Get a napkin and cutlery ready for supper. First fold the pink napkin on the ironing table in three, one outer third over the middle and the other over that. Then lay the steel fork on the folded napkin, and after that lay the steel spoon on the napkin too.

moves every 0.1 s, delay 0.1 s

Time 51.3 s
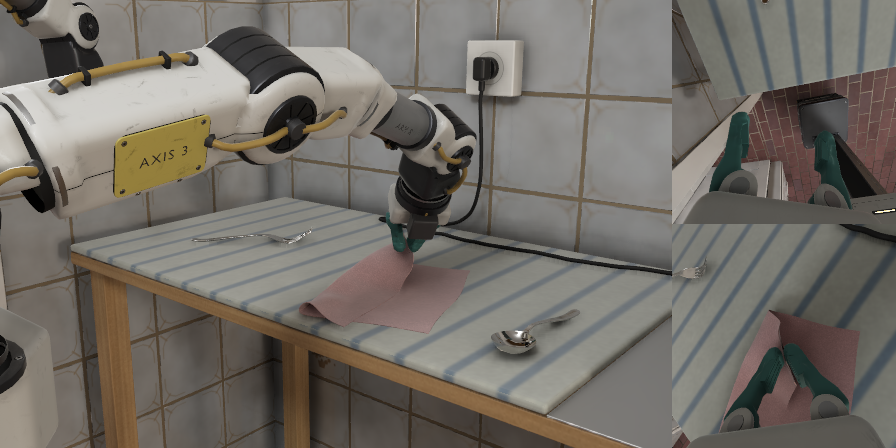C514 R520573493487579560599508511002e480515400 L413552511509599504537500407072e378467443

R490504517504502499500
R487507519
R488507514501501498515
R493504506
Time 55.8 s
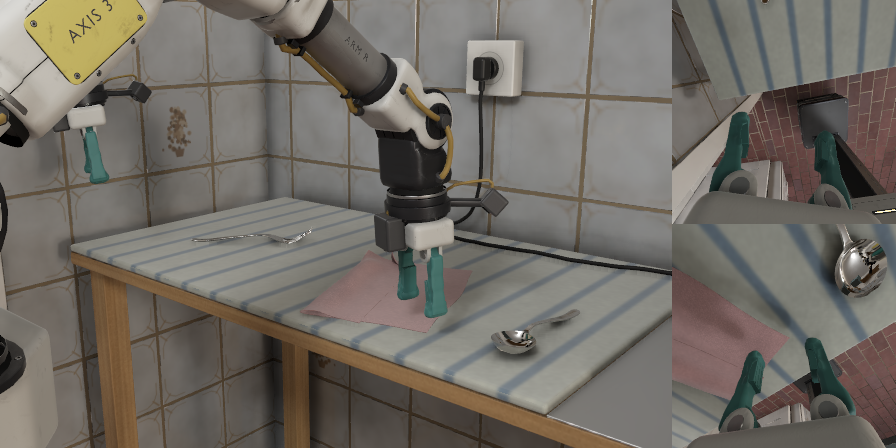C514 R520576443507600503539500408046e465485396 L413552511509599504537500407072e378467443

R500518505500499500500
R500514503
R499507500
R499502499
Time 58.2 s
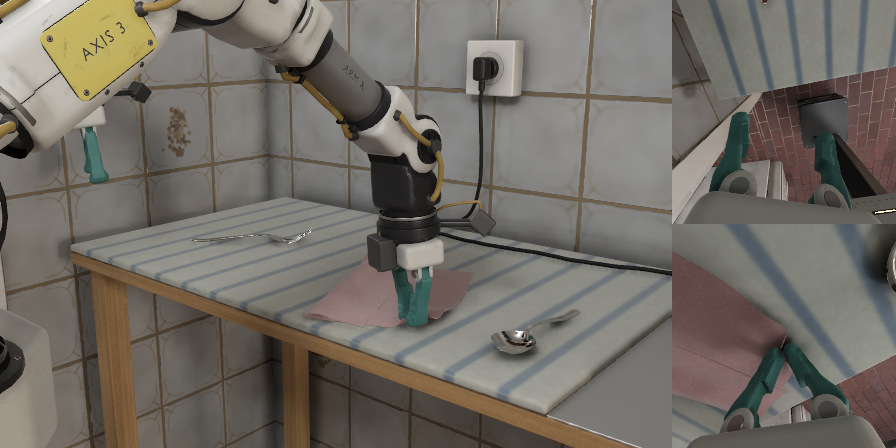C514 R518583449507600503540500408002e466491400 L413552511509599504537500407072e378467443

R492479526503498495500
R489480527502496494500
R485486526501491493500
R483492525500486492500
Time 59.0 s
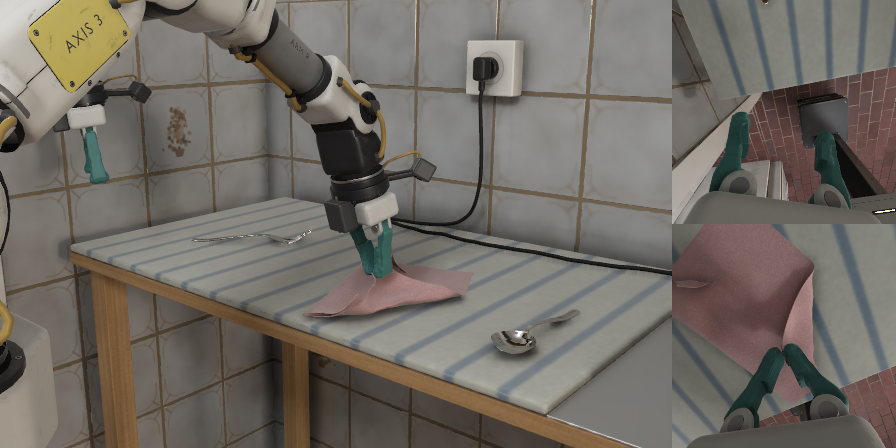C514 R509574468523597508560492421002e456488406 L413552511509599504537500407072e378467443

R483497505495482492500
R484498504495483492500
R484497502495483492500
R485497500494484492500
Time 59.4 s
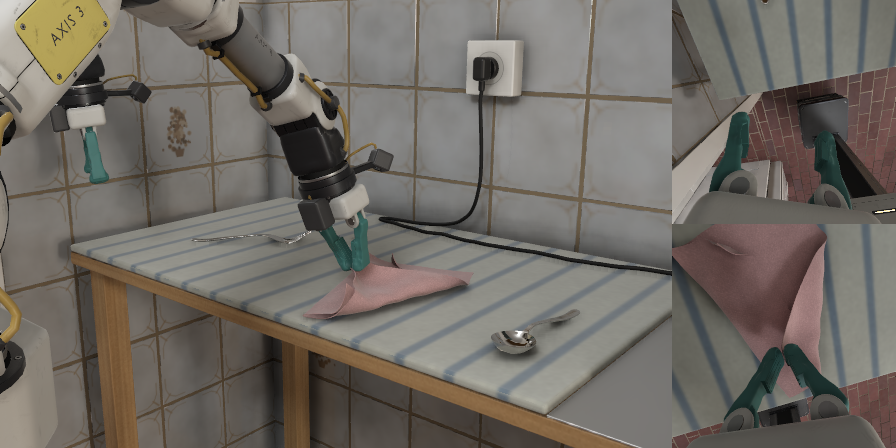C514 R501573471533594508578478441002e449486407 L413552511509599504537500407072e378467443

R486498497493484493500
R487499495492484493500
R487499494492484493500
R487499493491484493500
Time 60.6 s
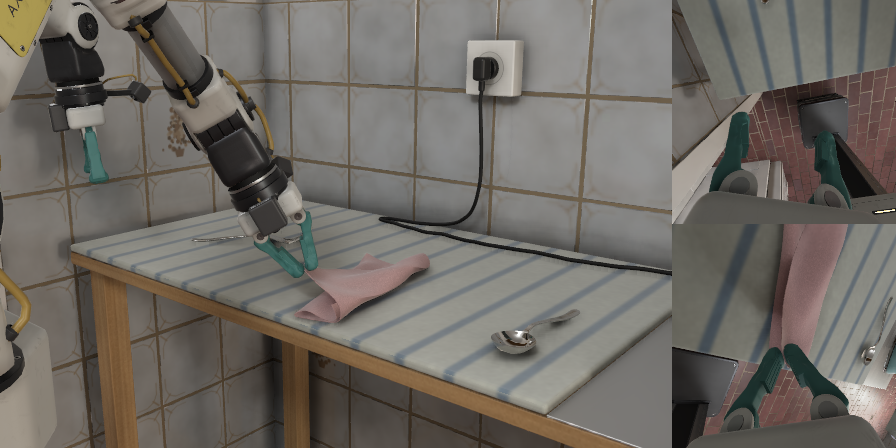C514 R488571463547588508588453502002e439478402 L413551511509599504537500407072e378467443

hold
hold
R501498499
hold
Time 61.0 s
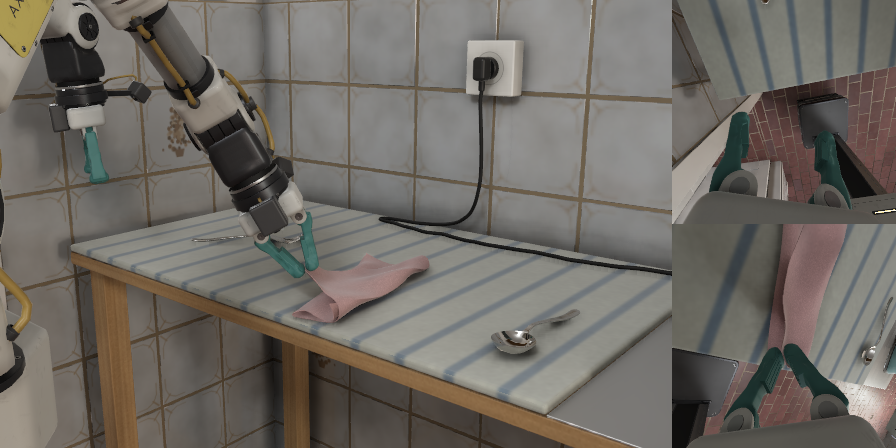C514 R488572463546588507588453501002e439478402 L413552511509599504537500407072e378467443

R501499499
hold
hold
hold
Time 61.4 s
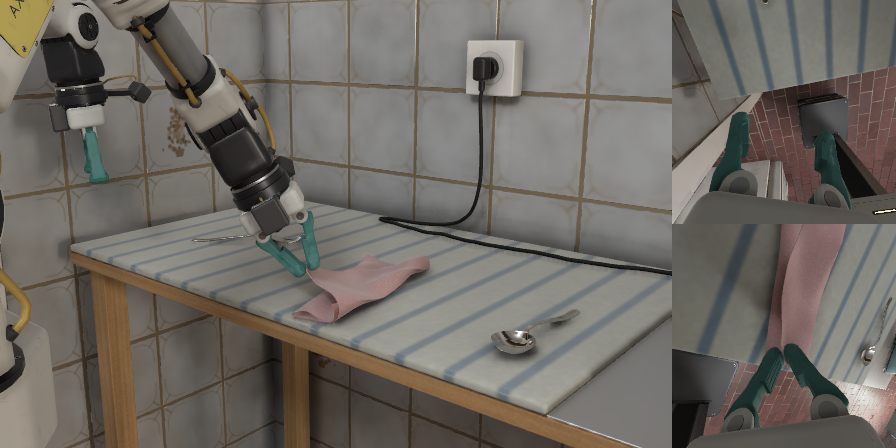C514 R488571463546588507588453501002e439478402 L413552511509599504537500407072e378467443

hold
hold
hold
hold
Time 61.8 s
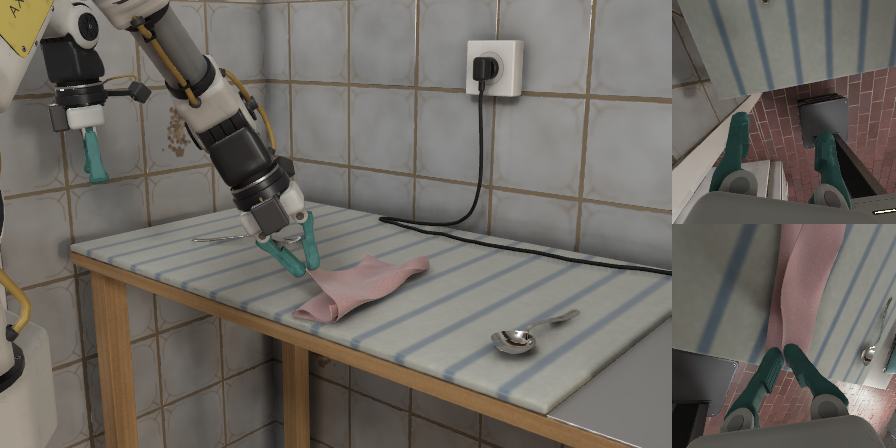C514 R488571463546588507588453501002e439478402 L413552511509599504537500407072e378467443

hold
hold
hold
hold
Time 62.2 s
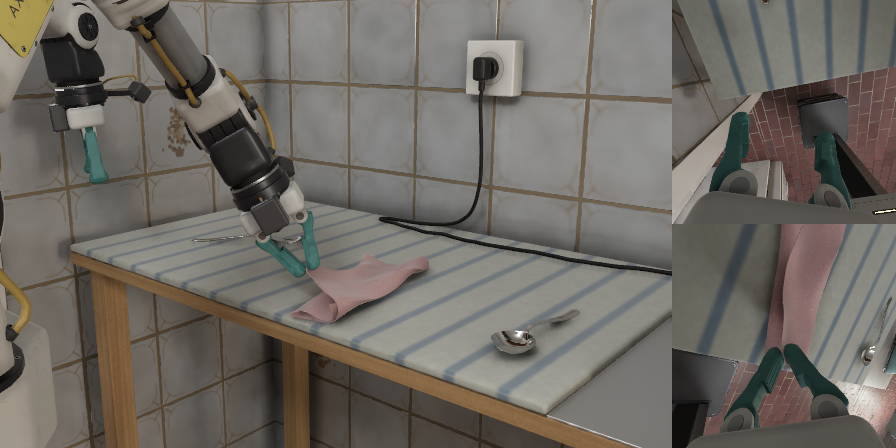C514 R488571463546588507588453501002e439478402 L413552511509599504537500407072e378467443

hold
hold
hold
hold
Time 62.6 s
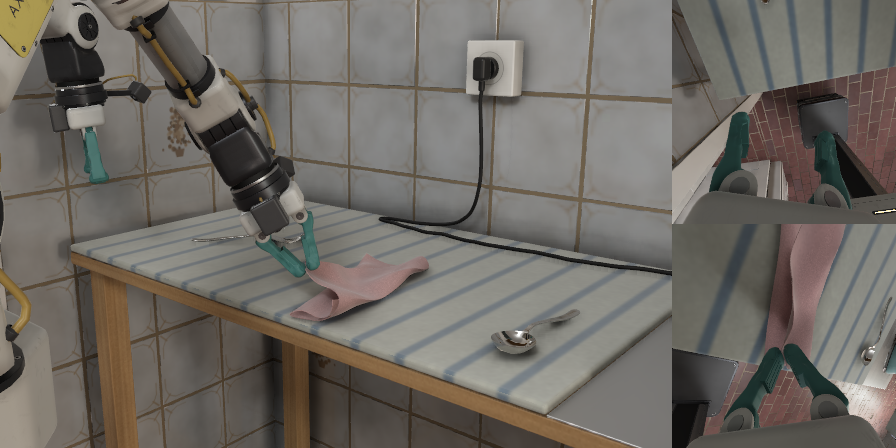C514 R488571463546588507588453501002e439478402 L413552511509599504537500407072e378467443

hold
hold
hold
hold
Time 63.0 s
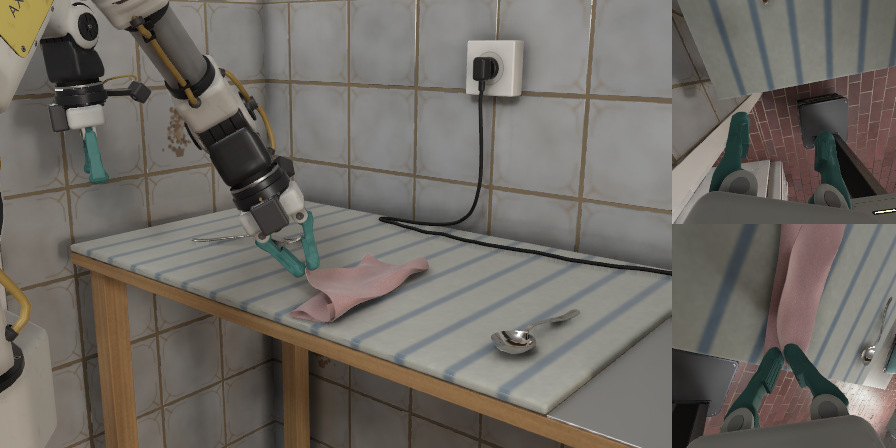C514 R488571463546588507588453501002e439478402 L413552511509599504537500407072e378467443

hold
hold
hold
hold
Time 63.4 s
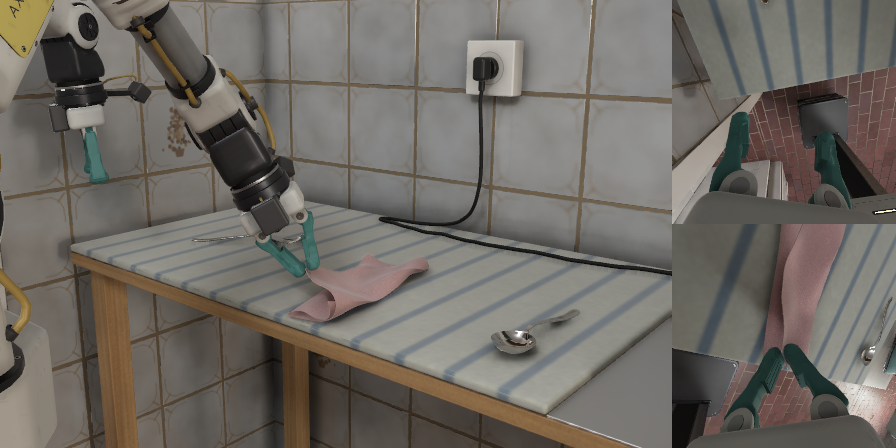C514 R488571463546588507588453501002e439478402 L413552511509599504537500407072e378467443

hold
hold
hold
hold
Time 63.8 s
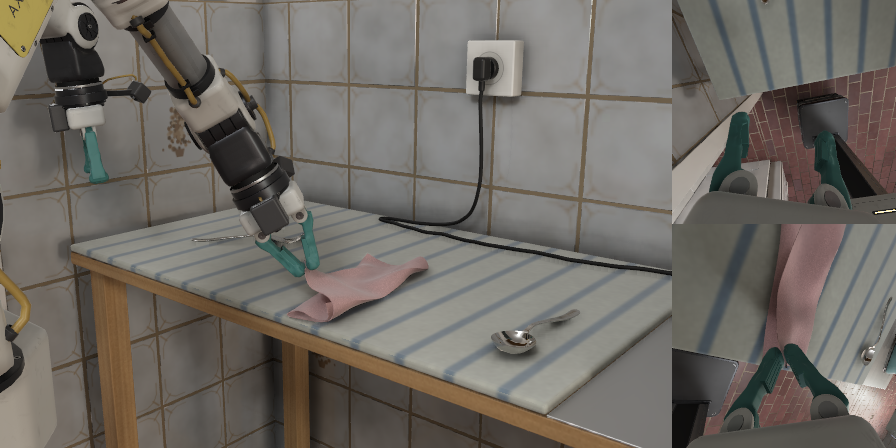C514 R488571463546588507588453501002e439478402 L413552511509599504537500407072e378467443

hold
hold
hold
hold
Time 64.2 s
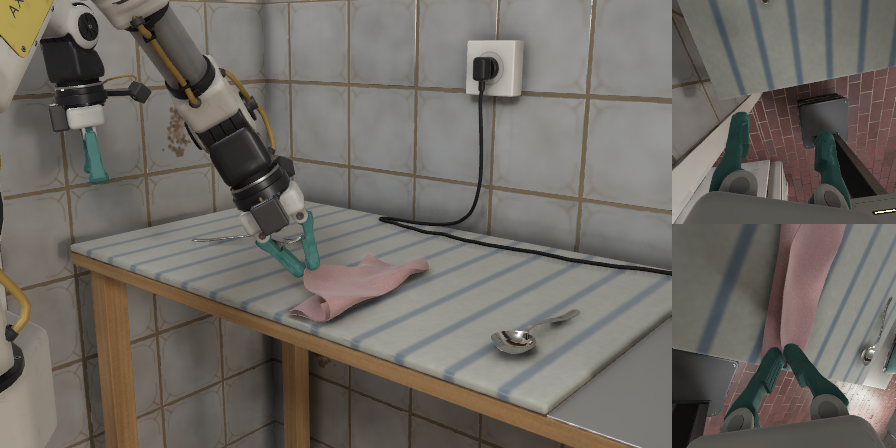C514 R488571463546588507588453501002e439478402 L413552511509599504537500407072e378467443

hold
hold
hold
hold
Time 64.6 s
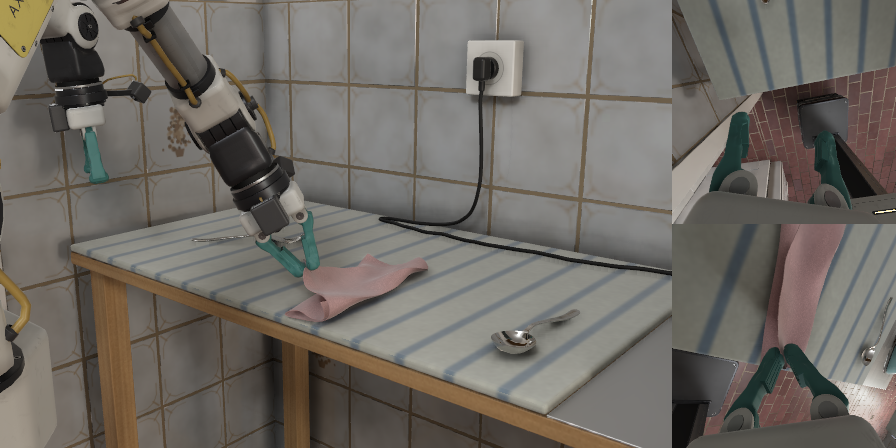C514 R488571463546588507588453501002e439478402 L413552511509599504537500407072e378467443

hold
hold
hold
hold
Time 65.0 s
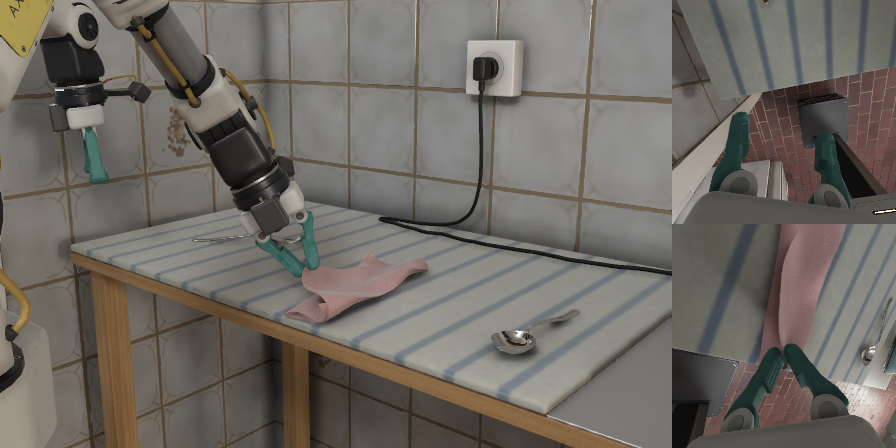C514 R488571463546588507588453501002e439478402 L413552511509599504537500407072e378467443

hold
hold
hold
hold
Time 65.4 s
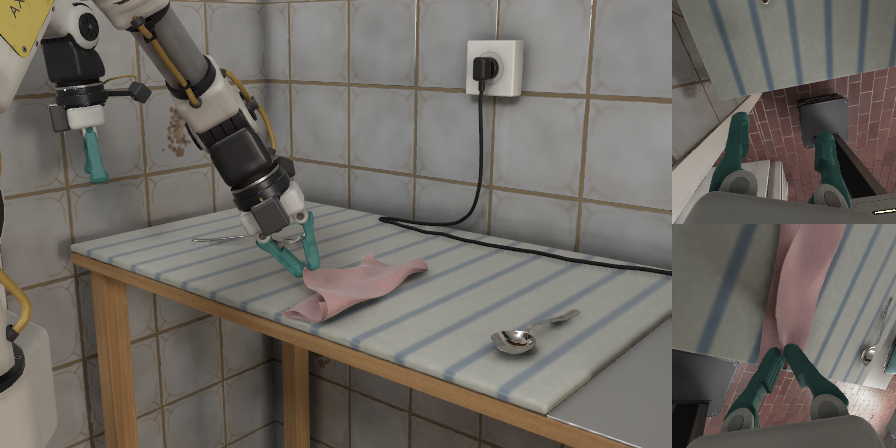C514 R489571463546588507588453501002e439478402 L413552511509599504537500407072e378467443

hold
hold
hold
hold
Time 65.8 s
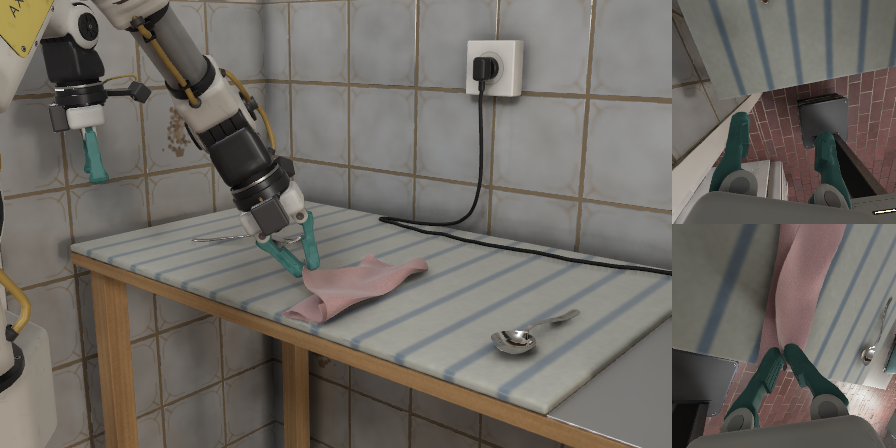C514 R489571463546588507588453501002e439478402 L413552511509599504537500407072e378467443

hold
hold
hold
hold
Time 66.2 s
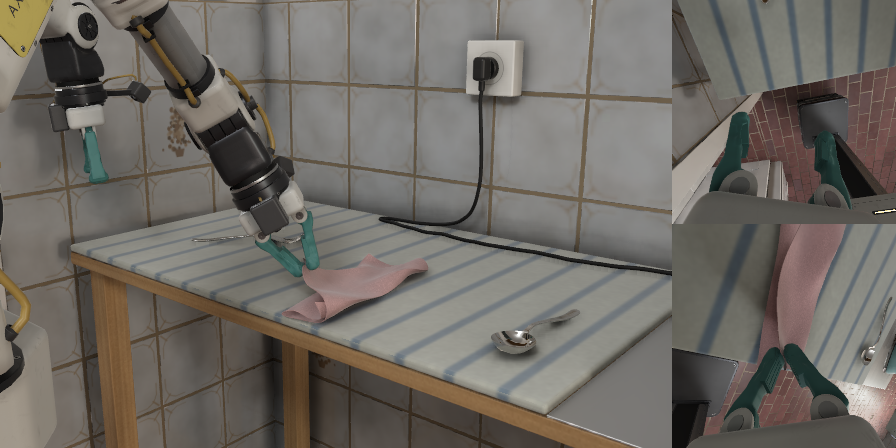C514 R488571463546588507588453501002e439478402 L413552511509599504537500407072e378467443

hold
hold
hold
hold
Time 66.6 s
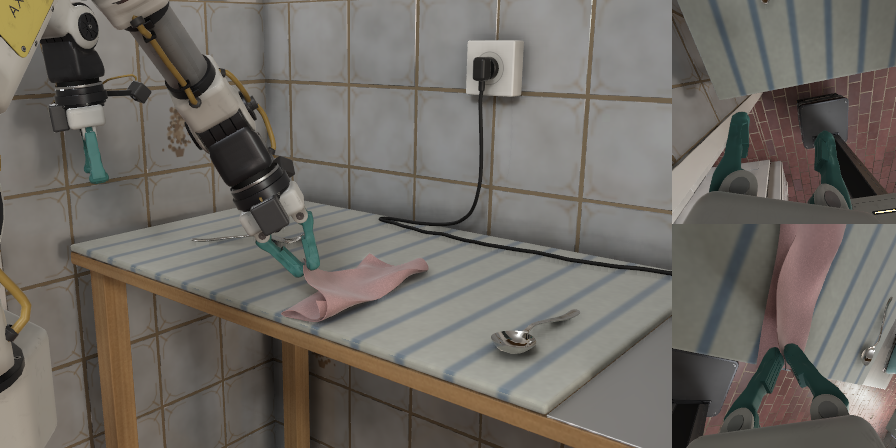C514 R488571463546588507588453501002e439478402 L413552511509599504537500407072e378467443

hold
hold
hold
hold
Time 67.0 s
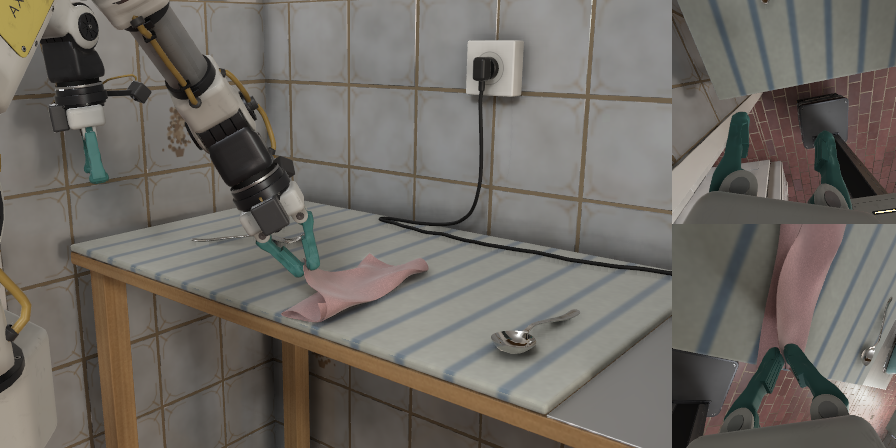C514 R488571463546588507588453501002e439478402 L413552511509599504537500407072e378467443

hold
hold
hold
hold
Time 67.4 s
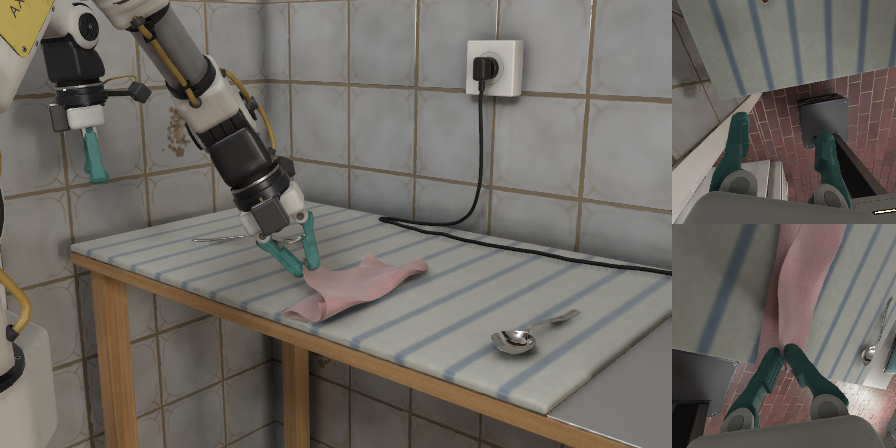C514 R489571463546588507588453501002e439478402 L413552511509599504537500407072e378467443

hold
hold
hold
hold
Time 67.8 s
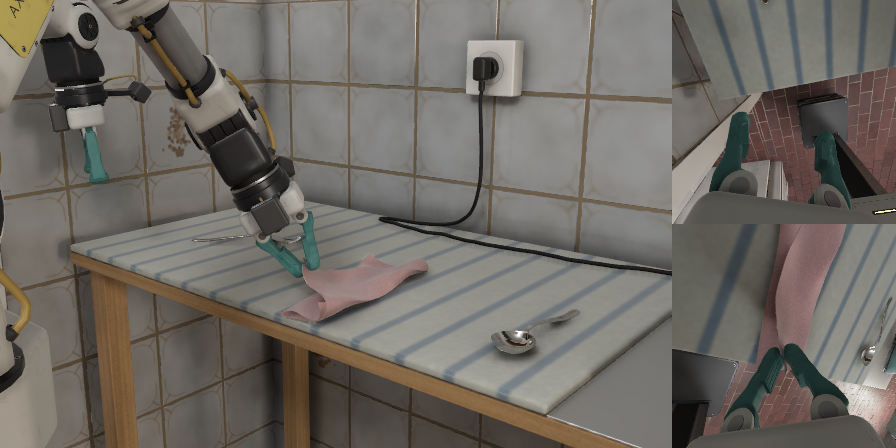C514 R488571463546588507588453501002e439478402 L413552511509599504537500407072e378467443

hold
hold
hold
hold
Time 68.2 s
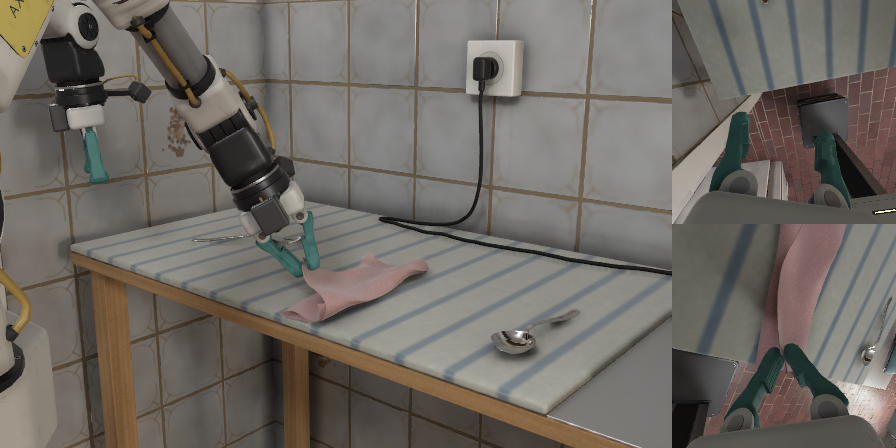C514 R488571463546588507588453501002e439478402 L413552511509599504537500407072e378467443

hold
hold
hold
hold
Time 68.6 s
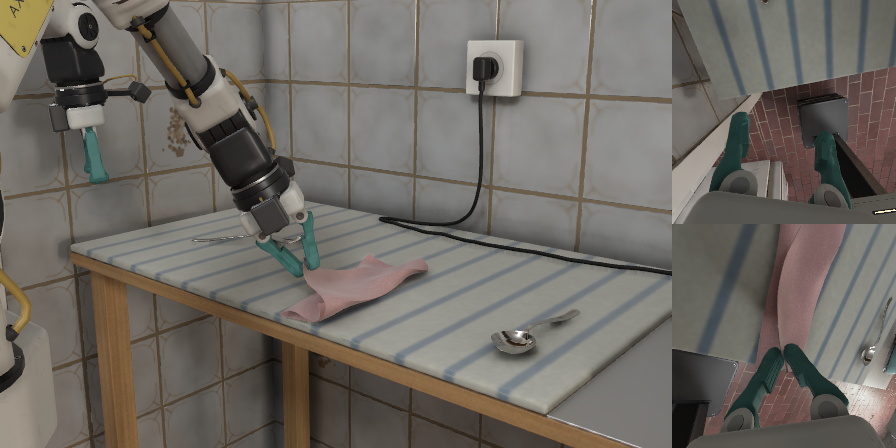C514 R488571463546588507588453501002e439478402 L413552511509599504537500407072e378467443

hold
hold
hold
hold
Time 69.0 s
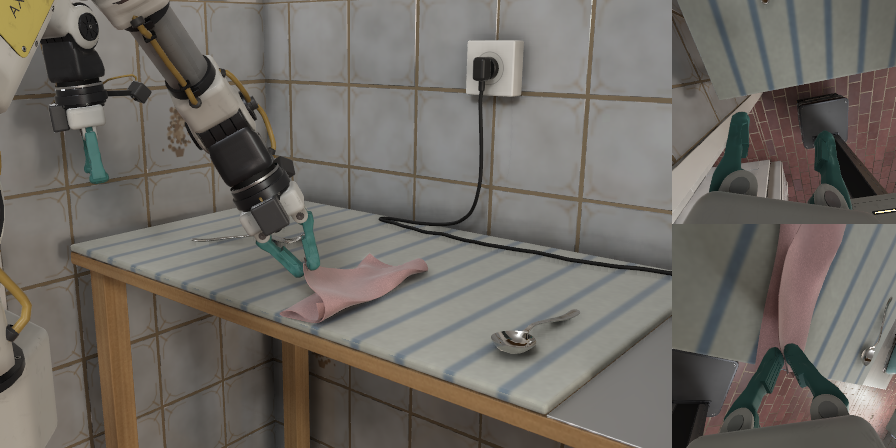C514 R488571463546588507588453501002e439478402 L413552511509599504537500407072e378467443

hold
hold
hold
hold
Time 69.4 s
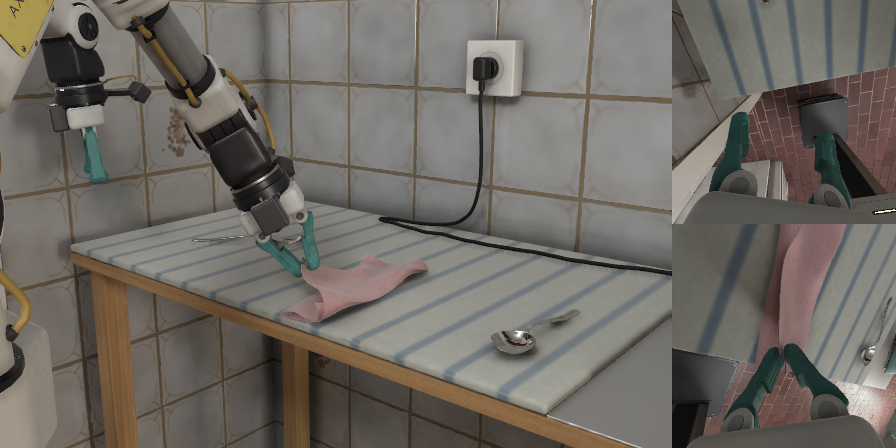C514 R488571463546588507588453501002e439478402 L413552511509599504537500407072e378467443

hold
hold
hold
hold
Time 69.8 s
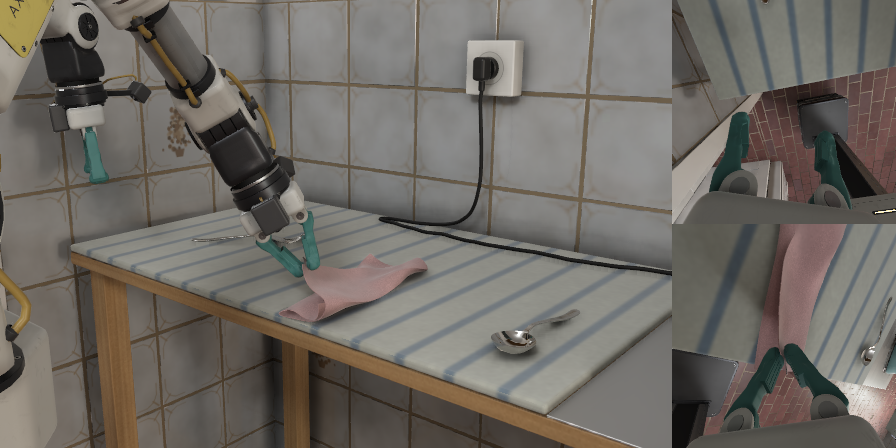C514 R488571463546588507588453501002e439478402 L413552511509599504537500407072e378467443

hold
hold
hold
R500502494499498494500
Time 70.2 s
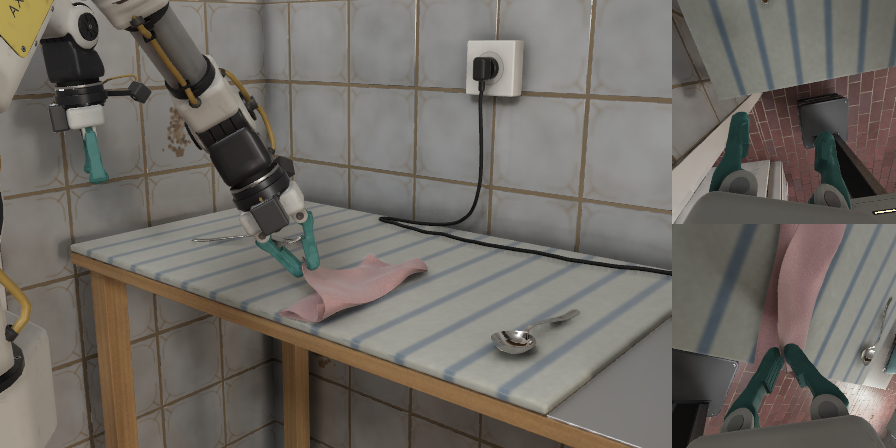C514 R488571463546588507588453501002e439478402 L413552511509599504537500407072e378467443

R499504490498496488500
R499506488497495484500
R500505489498495484500
R501505491500494485500
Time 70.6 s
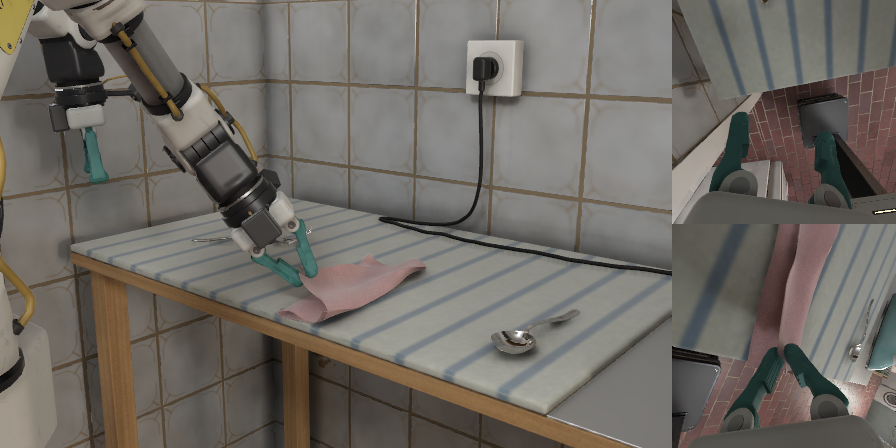C514 R488573460559580508580440508002e433478403 L413552511509599504537500407072e378467443

R502504492501493485500
R503504493502492485500
R503504494503492485500
R502505494503492486500
